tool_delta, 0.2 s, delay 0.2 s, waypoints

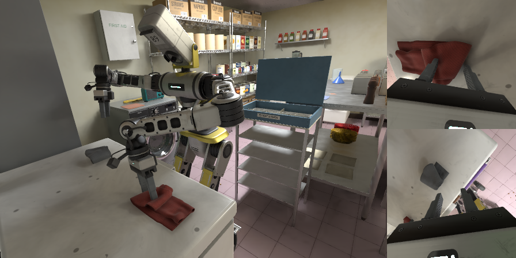R -455 235 925, -6 98 -16, -4 16 99, 44. L -168 391 510, 14 97 -18, -59 22 78, 62. Base. Camera 1266, -2 34 94, 100 6 0

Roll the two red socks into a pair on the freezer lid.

R499500500 L500501504500500500500 B500500500
